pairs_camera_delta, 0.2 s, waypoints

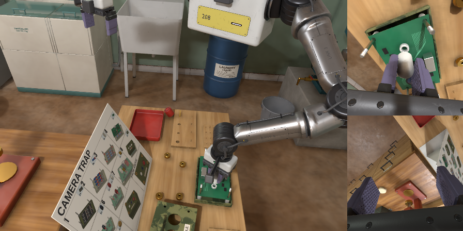R -246 -299 880, -4 78 63, 84 37 -40, 94. L 146 202 889, -4 77 63, -79 -41 46, 25. Base. Camera 803, 4 -78 -63

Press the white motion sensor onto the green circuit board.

R: position x=+0 y=-1 z=-1 | L: position x=+0 y=+7 z=+4 rotation rx=-0.4 ry=+0.6 rz=+0.6 grip=-6 | base forward=+0 left=+0 turn_left=+0.0
